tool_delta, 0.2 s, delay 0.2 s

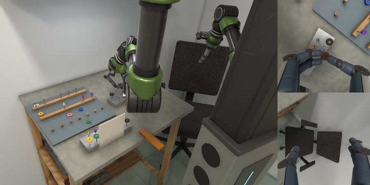R 359 368 1025, -16 65 74, -7 -76 65, 126, tips 0 -75 146, 12 74 147, -12 74 147. L -63 545 856, 0 100 0, -95 0 30, 9, tips 0 16 129, 12 -11 132, -12 -10 131. Base. Camera 629, 5 55 83, 100 -9 0

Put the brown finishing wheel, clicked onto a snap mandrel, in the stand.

R500500500500500500500t500500500i500500500m500500500 L501500505500500500491t500489494i500511494m500507496 B500500500
